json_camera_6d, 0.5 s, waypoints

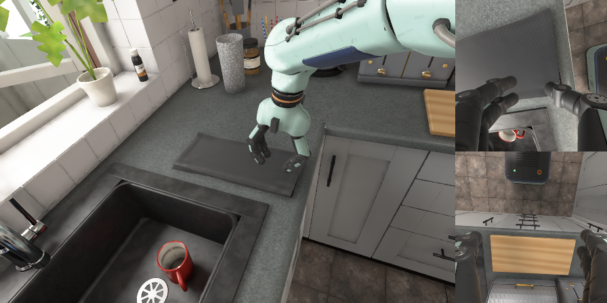R 717 -165 323, 13 73 67, -90 -19 38, 152, tips 0 -92 177, 15 90 178, -15 90 178. L 121 21 638, 2 71 71, 81 40 -42, 42, tips 0 33 177, 15 -32 178, -15 -32 178. Camera 1449, -13 -73 -67
{"right": {"position": [0.717, -0.165, 0.323], "rotation": [-0.405, 0.656, -0.637, -0.905, -0.189, 0.381], "gripper": 0.152, "thumb": [0.000, -0.092, 0.177], "index": [0.015, 0.090, 0.178], "middle": [-0.015, 0.090, 0.178]}, "left": {"position": [0.121, 0.021, 0.638], "rotation": [0.580, -0.582, 0.570, 0.814, 0.399, -0.422], "gripper": 0.042, "thumb": [0.000, 0.033, 0.177], "index": [0.015, -0.032, 0.178], "middle": [-0.015, -0.032, 0.178]}}

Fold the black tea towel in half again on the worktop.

{"right": {"position": [0.717, -0.165, 0.323], "rotation": [-0.405, 0.656, -0.637, -0.905, -0.189, 0.380], "gripper": 0.152, "thumb": [0.000, -0.092, 0.177], "index": [0.015, 0.090, 0.178], "middle": [-0.015, 0.090, 0.178]}, "left": {"position": [0.165, 0.023, 0.630], "rotation": [0.386, -0.661, 0.644, 0.921, 0.236, -0.309], "gripper": 0.042, "thumb": [0.000, 0.033, 0.177], "index": [0.015, -0.032, 0.178], "middle": [-0.015, -0.032, 0.178]}}
